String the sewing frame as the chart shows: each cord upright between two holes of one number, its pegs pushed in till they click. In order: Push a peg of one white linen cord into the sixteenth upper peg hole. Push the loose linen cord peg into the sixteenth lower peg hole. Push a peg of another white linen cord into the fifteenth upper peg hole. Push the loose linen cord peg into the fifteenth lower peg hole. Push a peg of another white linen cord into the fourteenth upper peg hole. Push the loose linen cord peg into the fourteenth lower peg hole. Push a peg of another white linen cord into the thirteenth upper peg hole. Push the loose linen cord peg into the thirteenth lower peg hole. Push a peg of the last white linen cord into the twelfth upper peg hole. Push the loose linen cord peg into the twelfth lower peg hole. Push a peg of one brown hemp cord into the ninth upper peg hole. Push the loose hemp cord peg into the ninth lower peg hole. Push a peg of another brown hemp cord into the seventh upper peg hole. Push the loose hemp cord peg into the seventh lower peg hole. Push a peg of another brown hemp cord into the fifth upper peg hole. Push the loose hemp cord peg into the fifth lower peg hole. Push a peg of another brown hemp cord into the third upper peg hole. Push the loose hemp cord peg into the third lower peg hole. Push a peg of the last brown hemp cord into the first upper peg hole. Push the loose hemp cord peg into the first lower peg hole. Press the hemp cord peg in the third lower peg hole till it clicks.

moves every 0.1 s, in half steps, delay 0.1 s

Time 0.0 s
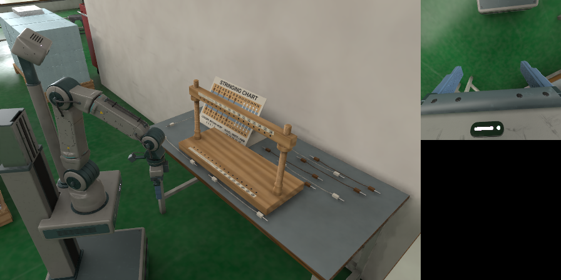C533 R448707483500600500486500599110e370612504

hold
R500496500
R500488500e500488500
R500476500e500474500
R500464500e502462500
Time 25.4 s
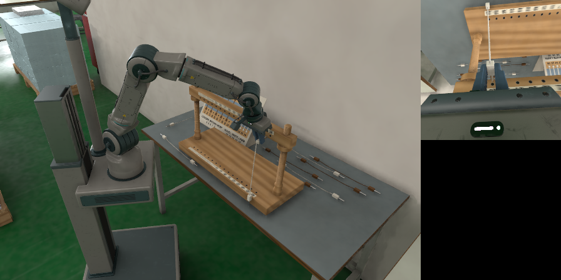C533 R547661499527594522436500576013e447580490

hold
hold
hold
hold
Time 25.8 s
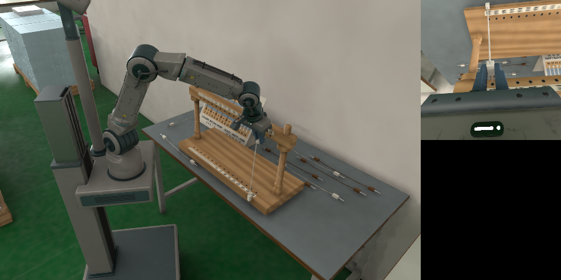C533 R547661499527594522436500576013e447580490

R502500502
R504500504
R507500505
R507500505
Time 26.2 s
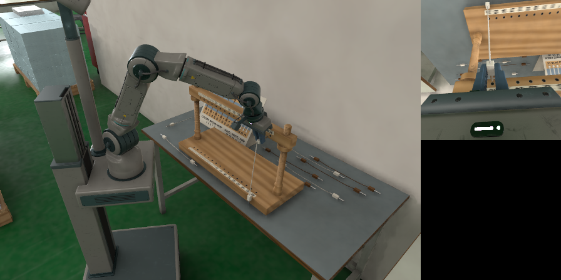C533 R548661499527594522435500576013e448581490

R509500507498500502500
R509500507
R509500509
R509500507
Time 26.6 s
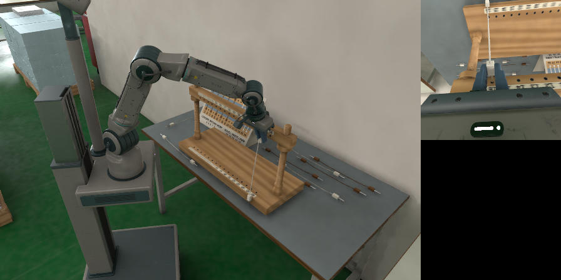C533 R550661501526594522435500576013e450581491

R509500505
R509500507
R509500507
R509500509
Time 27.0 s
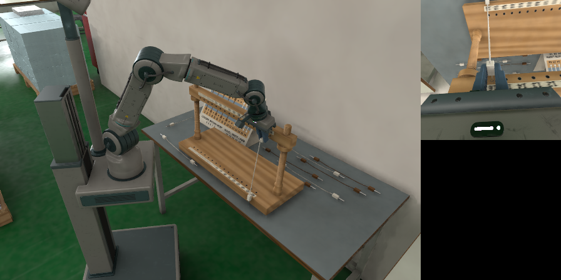C533 R552661502525594521436500576013e451582491

R509498507
R507498507
R509498509
R511498511
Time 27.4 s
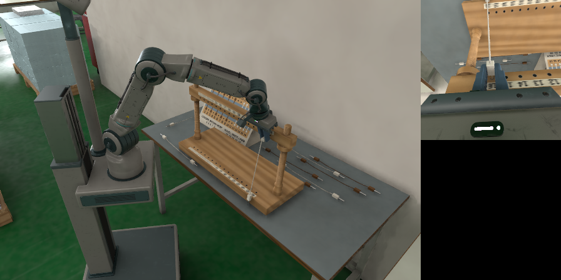C533 R553661504525594521436500576013e453583491

R509500509
R509500509
R498500500
hold
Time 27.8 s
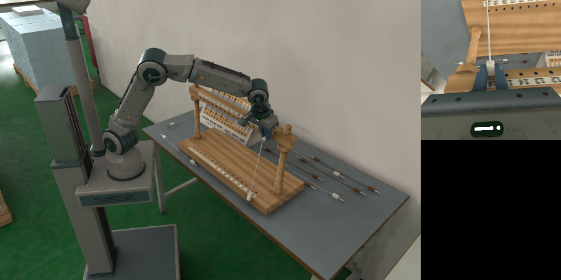C533 R554661505526594521436500577013e454584492

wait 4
R498498500
R498498502
R500498504
R502498504
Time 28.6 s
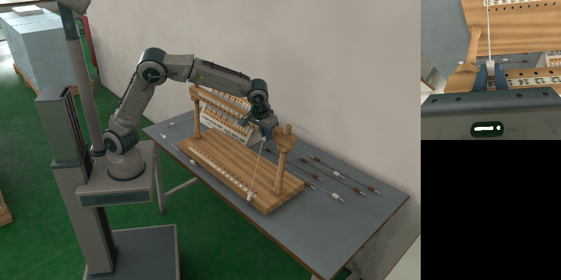C533 R554661505526594521436500577013e454583492

R505498506
R507500507
R509500509502500498500
R511498509
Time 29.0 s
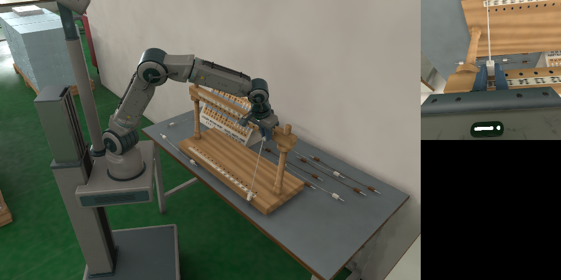C533 R555661505525594521436500577013e455584492

R509498509
R509498507
R509498507
R509498507
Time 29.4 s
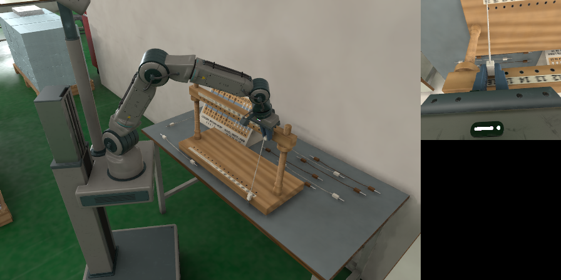C533 R556661506525594521436500577013e456584492

hold
hold
hold
hold
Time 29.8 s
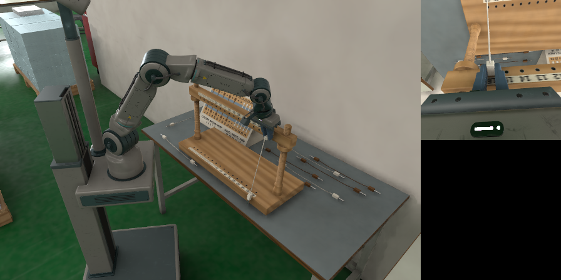C533 R556661506525594521436500576013e456585492

R502498502
R500498500
R498500500
R498500498
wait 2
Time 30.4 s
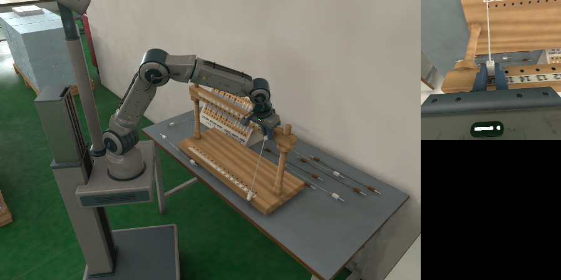C533 R556661506526594522436500577013e455584492

R498498496500500500515
R498498496500500500511
R498500498
hold
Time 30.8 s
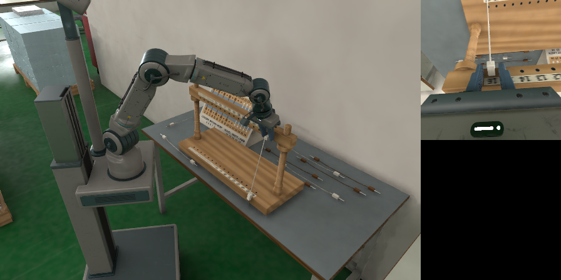C533 R556661506526594522436500577024e455584492

R498498500
R496496498
R491494495
R487492491500502502500
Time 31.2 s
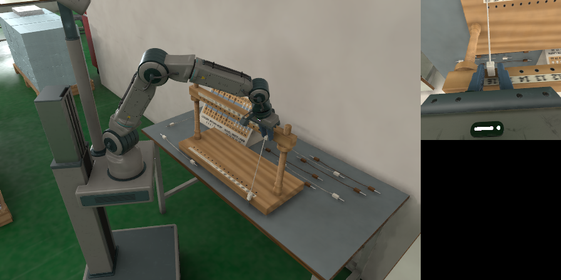C533 R556661506526594522436500577024e455584492

R480492484504504504500
R471494479509510505500
R465498474515514508500
R461504472519520512500
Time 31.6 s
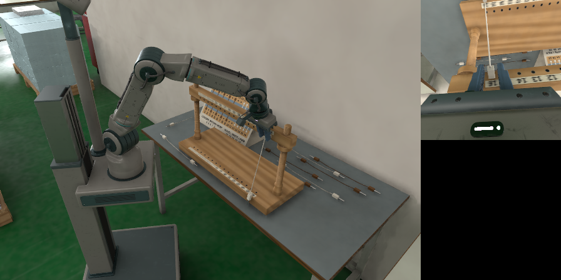C533 R552659503525594524439497579024e451582491

R460512470522524516500
R461516472522524518500
R465518478524524515500
R472520481524526515500
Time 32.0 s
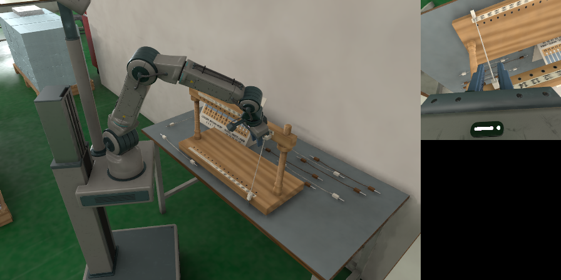C533 R543661497520592534453479586024e448581487

R478522484522528518500
R481524488520526518500
R481526490520526518500
R481526490522528516500
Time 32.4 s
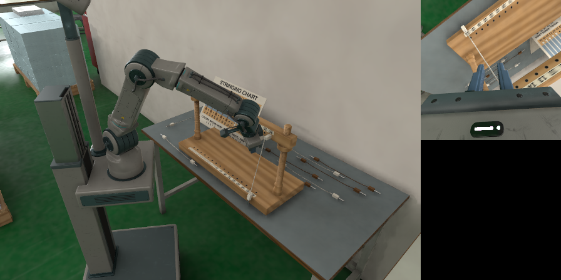C533 R538666493517588545474460588024e448583483

R483526490522528516500
R485526490520526516500
R485528490520526518500
R485528492522526518500
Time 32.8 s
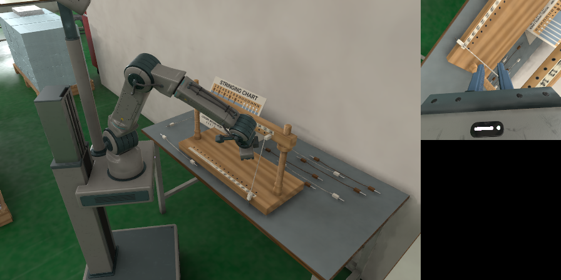C533 R535671491517582554497445584024e448584479

R487528493522528518500
R489528495520528518500
R492526497518528516500
R496526496518528516500
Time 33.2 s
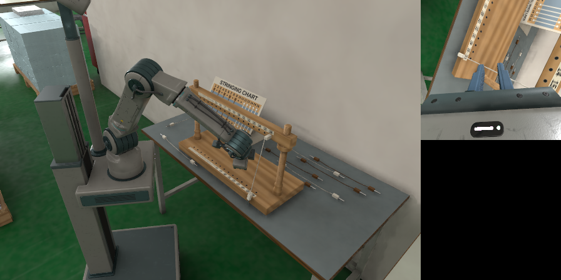C533 R532678490519575564523434571024e450587474

R497526494518528518500
R497528494518526518500
R495530494518526518500
R494530497518528518500
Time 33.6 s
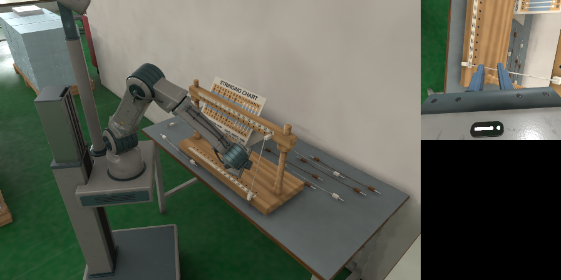C533 R531684489522569569545430555024e451591470

R494530497518528518500
R496528496518528518500
R496528496518528518500
R496530496518528518500
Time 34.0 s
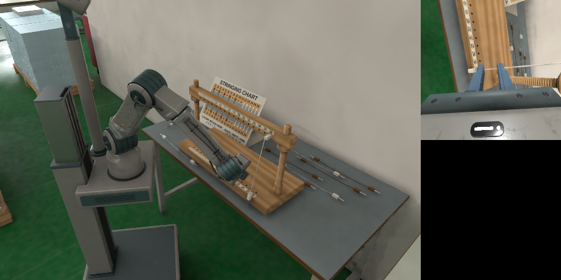C533 R530690488528563573564431534024e453594466

R498530496518528518500
R500532496518530518500
R500532496518530518500
R500530498516528516500
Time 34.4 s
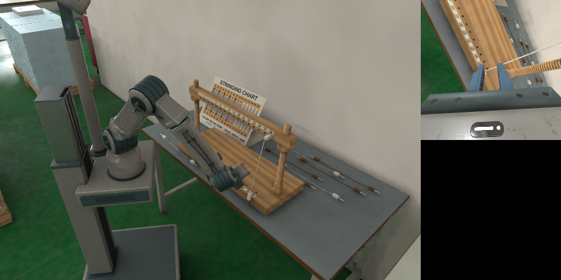C533 R530696487535558574576437514024e453596463

R500530498516528518500
R502530498516528518500e500518480
R502530498516528518500e500518478
R500530498518528518500e502516482
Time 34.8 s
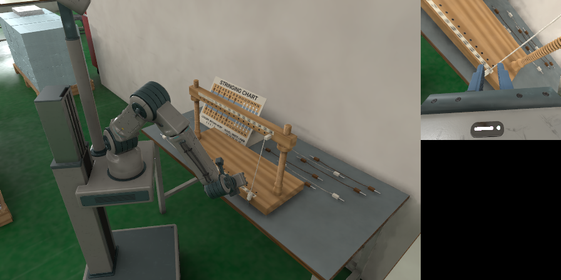C533 R530703487543554572585449487024e454601458

R500530498518530518500
R500532498516530518500
R502532498516528518500
R504534502516528518500
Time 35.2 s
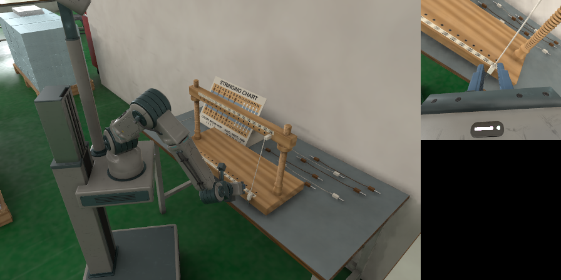C533 R530709486552551569585464463024e456604455

R506536503516530518500
R509534505516530516500
R511534505516530516500
R513532505516530518500
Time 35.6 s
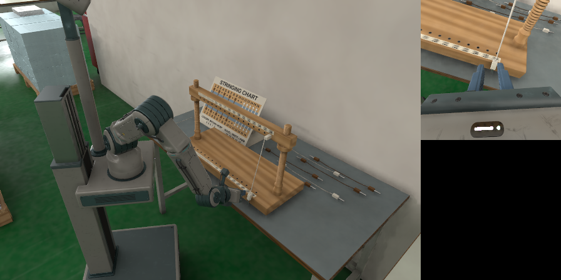C533 R531717487559550563579480442024e458609452

R513530507514528517500
R511526507512524515500
R508522503509518511500
R506514501507514507500
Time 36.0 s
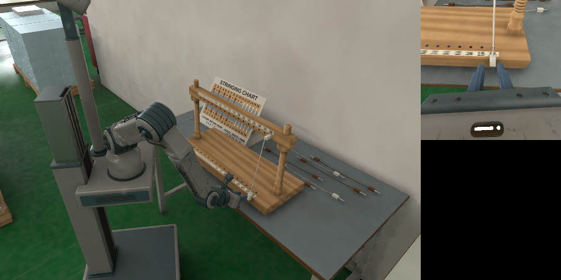C533 R534723488564552556568496427024e460613451

R502508500505508506500
R500504500
hold
hold
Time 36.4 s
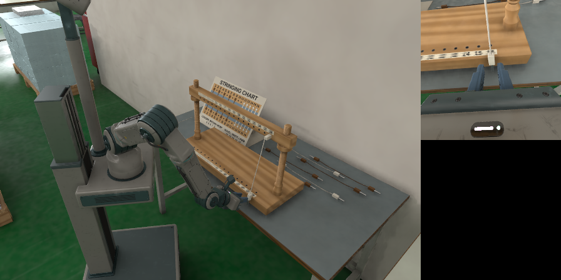C533 R534724488565552555564500423024e460613450

hold
R504500502
R506502503
R511504509
R515508512500500498500
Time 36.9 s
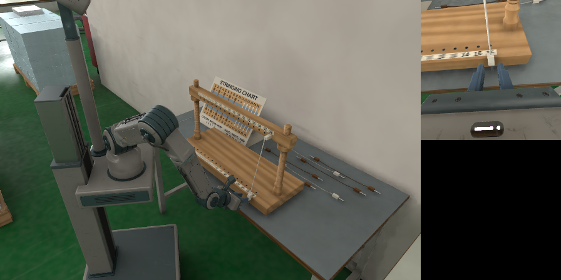C533 R535725488565552555564500423024e461614451

R522510516502500498500
R524512517502502498500
R522512516
R517510512
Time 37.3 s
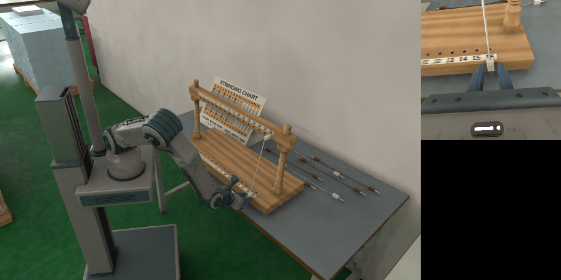C533 R540727492567551555564500423024e465618451

R513506509
R509504507
hold
hold
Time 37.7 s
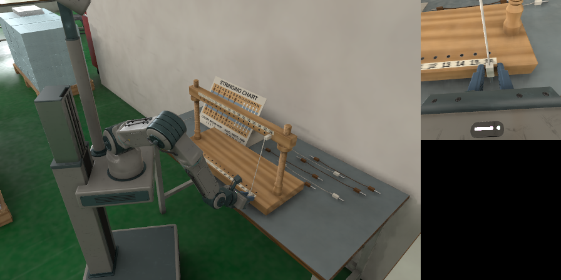C533 R542728494567551555564500423024e466619451

hold
hold
R498500500500500498476
hold
R498500502
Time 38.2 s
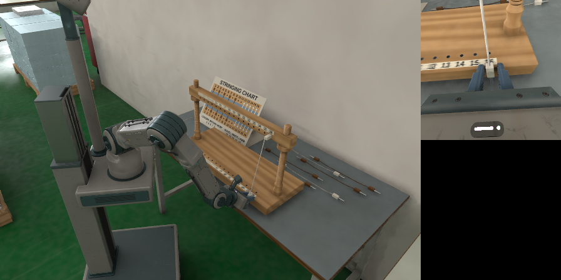C533 R542728494567551555564499423024e466619451

hold
R500494502502500500500
R498488500504500498500
R498478500505500493500
